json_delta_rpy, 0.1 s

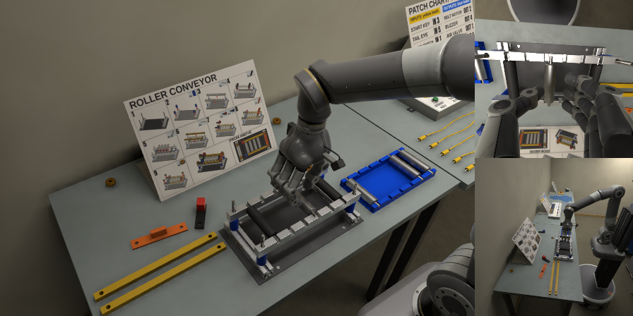R 452 71 957, 0 6 -100, -3 100 6, 35, tips 0 -30 176, 30 28 178, 0 28 178, -30 28 178. Base. Camera -20 523 1635, 64 -38 -67, -52 -85 -1

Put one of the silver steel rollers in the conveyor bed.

{"arm": {"position": {"x": -0.3, "y": -1.8, "z": -0.9}, "grip": 0.24}}
